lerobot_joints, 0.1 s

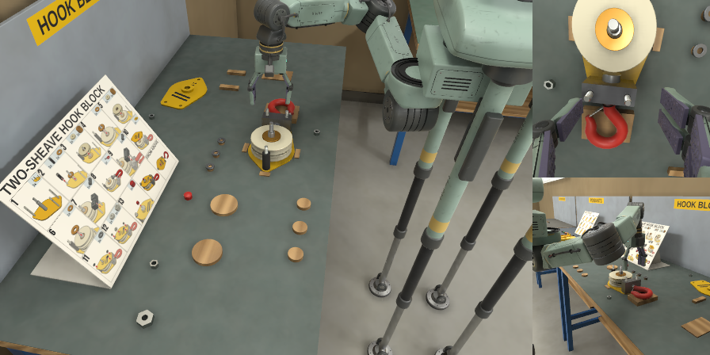R joints 79 105 -69 120 -67 99 -50, 595 -97 968, 1 0 -100, 99 11 1, 88. Torso joints 618. Base. Camera 421 901 1603, 13 -72 -68, -98 -18 0
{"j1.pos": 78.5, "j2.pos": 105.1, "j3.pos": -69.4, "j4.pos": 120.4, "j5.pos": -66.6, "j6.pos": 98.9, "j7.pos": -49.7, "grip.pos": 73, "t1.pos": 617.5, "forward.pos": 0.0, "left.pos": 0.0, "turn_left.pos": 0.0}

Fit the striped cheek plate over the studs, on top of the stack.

{"j1.pos": 69.1, "j2.pos": 105.2, "j3.pos": -70.8, "j4.pos": 113.5, "j5.pos": -68.2, "j6.pos": 100.5, "j7.pos": -61.4, "grip.pos": 53, "t1.pos": 617.5, "forward.pos": 0.0, "left.pos": 0.0, "turn_left.pos": 0.0}
